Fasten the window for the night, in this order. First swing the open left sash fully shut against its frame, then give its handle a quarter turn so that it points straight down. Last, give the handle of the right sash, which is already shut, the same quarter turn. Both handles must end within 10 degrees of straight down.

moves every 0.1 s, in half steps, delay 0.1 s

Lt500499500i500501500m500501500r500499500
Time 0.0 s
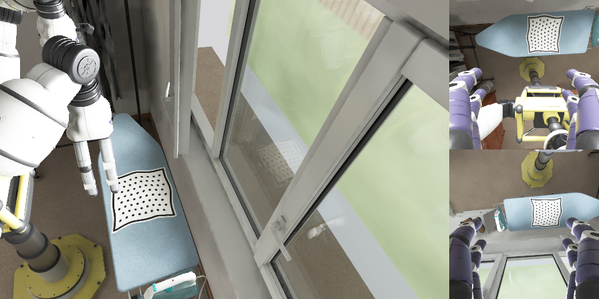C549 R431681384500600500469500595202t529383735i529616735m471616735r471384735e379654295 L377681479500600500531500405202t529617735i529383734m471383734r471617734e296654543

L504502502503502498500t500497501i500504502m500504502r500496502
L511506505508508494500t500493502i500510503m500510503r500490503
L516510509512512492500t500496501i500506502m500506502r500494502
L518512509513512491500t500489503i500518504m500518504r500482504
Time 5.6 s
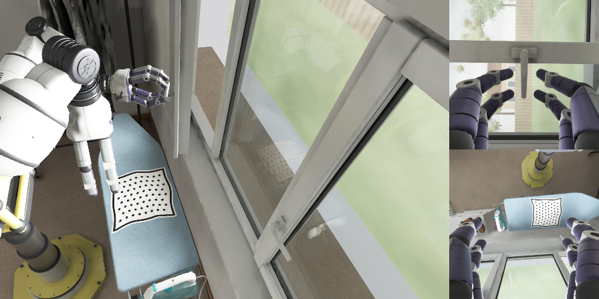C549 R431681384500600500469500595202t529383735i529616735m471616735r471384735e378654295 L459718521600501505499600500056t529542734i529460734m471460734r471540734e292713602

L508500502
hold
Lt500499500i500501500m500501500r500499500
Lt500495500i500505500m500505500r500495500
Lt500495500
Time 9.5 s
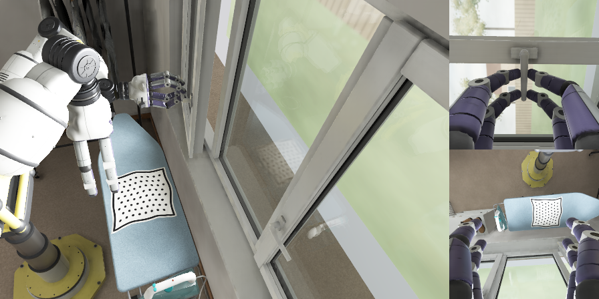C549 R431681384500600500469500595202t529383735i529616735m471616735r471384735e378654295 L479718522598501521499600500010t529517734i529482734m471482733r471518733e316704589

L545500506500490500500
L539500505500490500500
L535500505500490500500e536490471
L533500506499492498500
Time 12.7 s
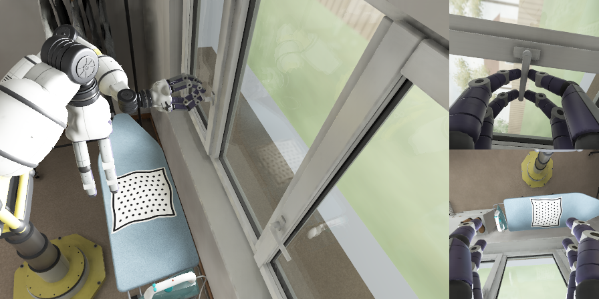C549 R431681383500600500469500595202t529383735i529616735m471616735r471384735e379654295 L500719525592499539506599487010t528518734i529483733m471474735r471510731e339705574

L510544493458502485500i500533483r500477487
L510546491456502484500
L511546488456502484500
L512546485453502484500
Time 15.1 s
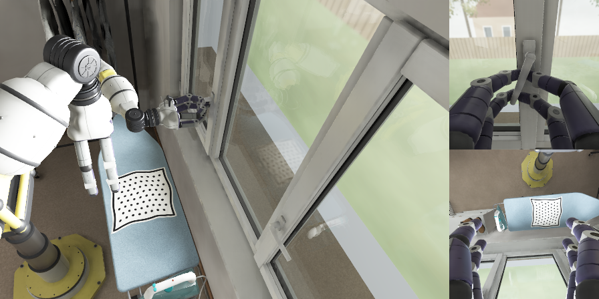C549 R431681384500600500469500595202t529383735i529616735m471616735r471384735e379654295 L510736513593500538538503407000t529508730i529489731m471472736r471494723e356726571

hold
L494504466
L498504468492500498500
R499500496 L502504467489500498500e515500483
L505504468486500497500
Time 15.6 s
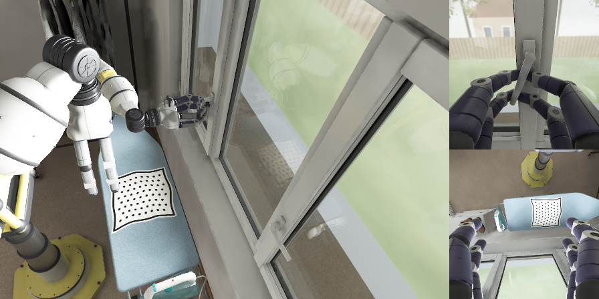C549 R431681384500600500469500595202t529383735i529616735m471616735r471384735e379654295 L510736513593499537537503407000t529507729i529489731m471473736r471494723e356727571

L506504467482500495500t500488494i500526486m500544480r500494497e520500479
L505504468481498496500
L505504468481498496500
L505504468482498498500e517500479
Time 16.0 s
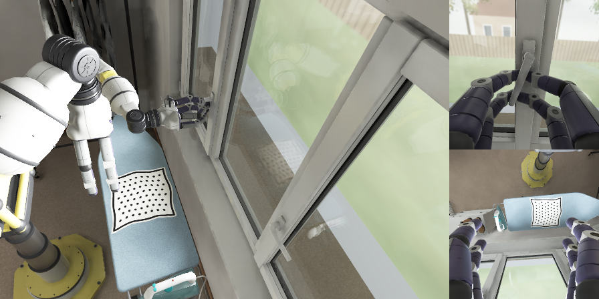C549 R431681384500600500469500595202t529383735i529616735m471616735r471384735e379654295 L511736512593498537537496407000t529505727i529490731m471474736r471492722e357726570

hold
L503504469
hold
hold
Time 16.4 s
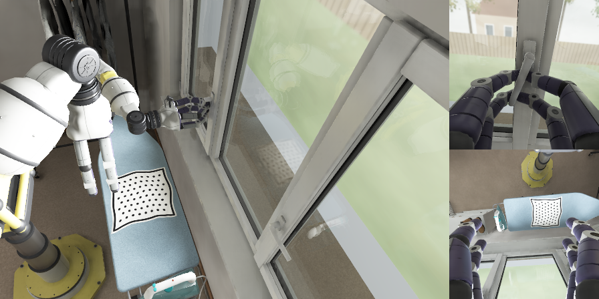C549 R431681384500600500469500595202t529383735i529616735m471616735r471384735e379654295 L511736511592498538538494408000t528505727i529490731m471473736r471492722e358726569

L502502467484502501500
L503502464480502499500
L505502461476502497500e518502483
L505502458476502497500
L505502458475502495500e517502482
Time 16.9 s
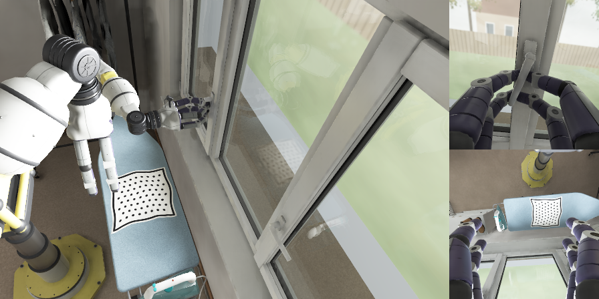C549 R431681384500600500469500595202t529383735i529616735m471616735r471384735e379654295 L511736511592498538538488408000t528505727i529489731m471473736r471491722e359727568

L506500455473502496500
L506500455473504496500e515504483
L506500455473506496500
L506498455473506496500e513502487
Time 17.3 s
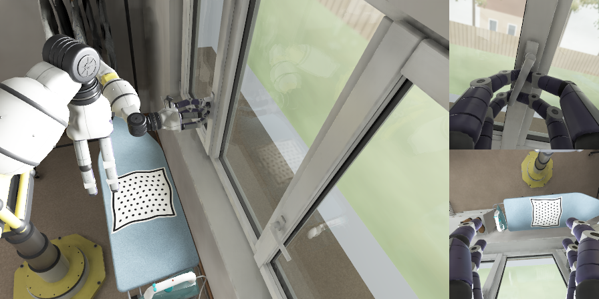C549 R431681384500600500469500595202t529383735i529616735m471616735r471384735e379654295 L512736510592497540538479410000t528506728i529487732m471472736r471491722e360727566

L504496459474504498500
L502496460478502496500
L500496464482502495500
hold
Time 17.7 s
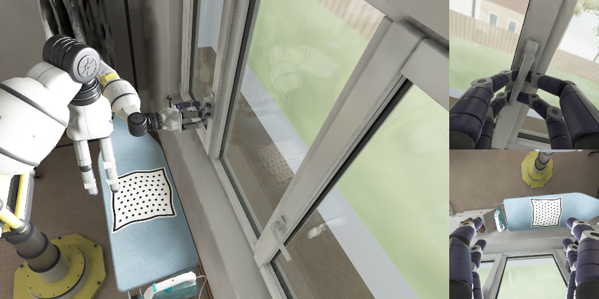C549 R431681384500600500469500595202t529383735i529616735m471616735r471384735e379654295 L513736507592499538536470412000t529504726i529491730m471473736r471491722e361727566

L499496467
hold
hold
L497498473497502502500
L493500478503502505500t501493498i500522489m500541482r500499499
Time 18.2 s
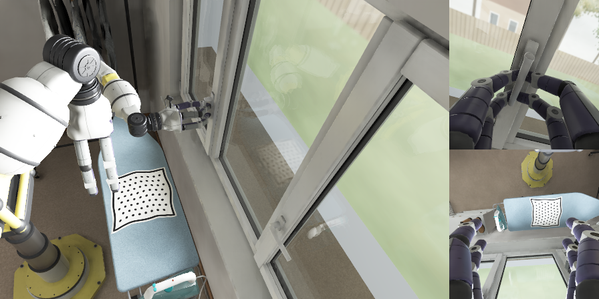C549 R431681384500600500469500595202t529383735i529616735m471616735r471384735e379654295 L513735507592499538536468412000t529504726i529491730m471473736r471491722e361728566

L492502484510502508500t500499501i500514493m500533487r500505503e497478495
L489502488517500510500t500501501i500508496m500521492r500506503
L488502493521500513500t499500500i500504498m500506498r500499500
R498500497 L486502497521500513500t499500500i500501500m500495501r500496498
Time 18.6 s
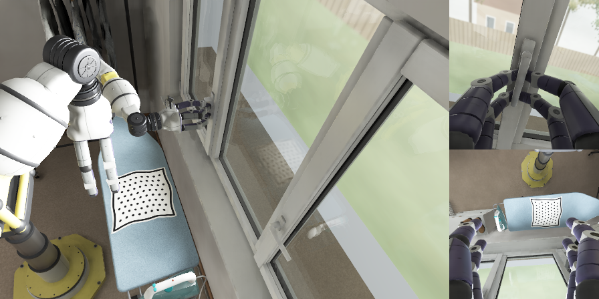C549 R431681384500600500469500595202t529383735i529616735m471616735r471384735e378653294 L513736507593498537536480409000t530504727i529489731m471479735r471497725e360724566

L484500501518498512500t500502500i500500499m500493501r500497498
L483498504516498509500t500500499i500503498m500497500r500495497
R500500500 L486498505509498506500t500501499i500502497m500497500r500496496
Lt500511501i500493498m500491499r500509499
